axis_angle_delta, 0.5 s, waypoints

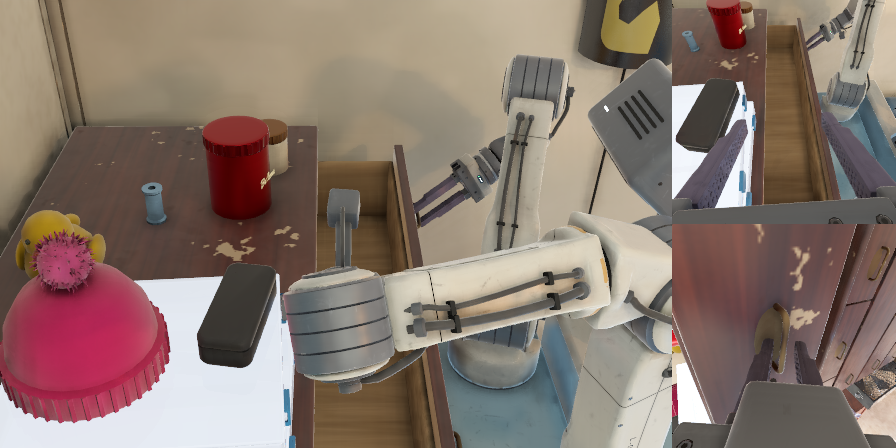R 354 -541 1321, 82 26 -51, -53 -1 -85, 22. L 507 78 1637, -6 -82 -57, -99 0 10, 80. Camera 528 668 2120, -1 -83 -56, -100 1 0

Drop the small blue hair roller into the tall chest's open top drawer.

right position: -1.8 -0.4 3.7; rotation: -0.79 0.61 0.04 1.2
left position: 0.0 0.0 0.0
